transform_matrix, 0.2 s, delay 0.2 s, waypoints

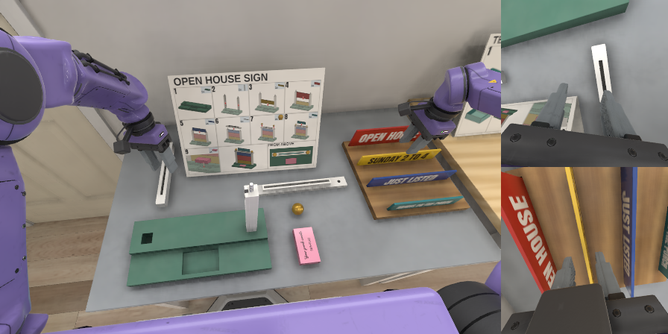R 502 -522 861, 0 0 -100, -100 -1 0, 32. L 499 196 863, -26 -13 -96, 36 91 -22, 48. Base. Head -6 56. Camera 121 -8 1383, 56 -6 -83, -10 -99 0
right matrix: 0.006 -1.000 0.000 0.502 -1.000 -0.006 0.001 -0.522 -0.001 0.000 -1.000 0.861; gripper: 0.032
left matrix: -0.899 0.355 -0.257 0.499 0.397 0.908 -0.133 0.196 0.186 -0.222 -0.957 0.863; gripper: 0.048
base: 0.000 0.000 0.000
head: -0.103 0.977

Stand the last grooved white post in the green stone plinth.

right matrix: 0.006 -1.000 0.000 0.502 -1.000 -0.006 0.002 -0.522 -0.002 0.000 -1.000 0.861; gripper: 0.033
left matrix: -0.899 0.115 -0.423 0.501 0.139 0.990 -0.025 0.214 0.416 -0.081 -0.906 0.857
head: -0.095 0.975
